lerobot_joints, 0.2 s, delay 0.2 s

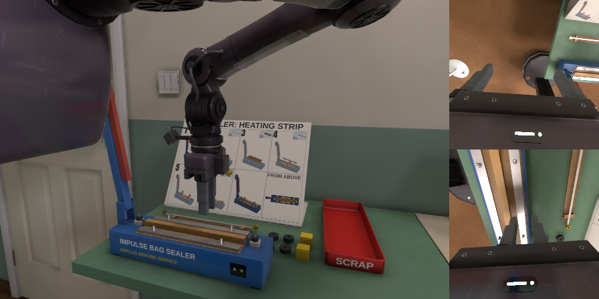R joints 97 35 -113 115 -70 -3 80, 397 -118 111, 1 0 -100, 100 -1 1, 24. L joints 140 43 -132 96 -84 34 132, 494 289 347, 0 0 -100, 0 -100 0, 110. Torso joints 766. Base. Camera -130 -349 341, 92 33 -18, 34 -94 0
{"right_j1.pos": 97.4, "right_j2.pos": 34.6, "right_j3.pos": -113.1, "right_j4.pos": 115.1, "right_j5.pos": -70.1, "right_j6.pos": -2.9, "right_j7.pos": 79.6, "right_grip.pos": 22, "left_j1.pos": 140.3, "left_j2.pos": 43.1, "left_j3.pos": -131.8, "left_j4.pos": 95.9, "left_j5.pos": -83.6, "left_j6.pos": 33.6, "left_j7.pos": 131.5, "left_grip.pos": 100, "t1.pos": 766.2, "forward.pos": 0.0, "left.pos": 0.0, "turn_left.pos": 0.0}

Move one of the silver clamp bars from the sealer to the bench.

{"right_j1.pos": 94.7, "right_j2.pos": 30.9, "right_j3.pos": -113.1, "right_j4.pos": 113.4, "right_j5.pos": -69.2, "right_j6.pos": -5.0, "right_j7.pos": 81.7, "right_grip.pos": 18, "left_j1.pos": 140.3, "left_j2.pos": 43.1, "left_j3.pos": -131.7, "left_j4.pos": 96.0, "left_j5.pos": -83.6, "left_j6.pos": 33.6, "left_j7.pos": 131.5, "left_grip.pos": 100, "t1.pos": 766.2, "forward.pos": 0.2, "left.pos": -0.1, "turn_left.pos": 0.0}
